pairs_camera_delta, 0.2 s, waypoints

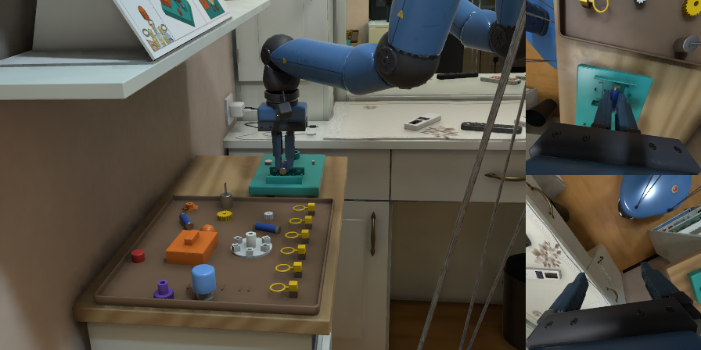R 366 -235 1533, 5 94 34, -48 32 -81, 94. L 44 -26 1286, 4 94 35, -99 -1 16, 13. Base. Camera 481, -5 -94 -34

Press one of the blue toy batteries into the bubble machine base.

R: position x=+0 y=+0 z=+0 | L: position x=+0 y=+0 z=-1 grip=-13 | base forward=+0 left=+0 turn_left=+0.0
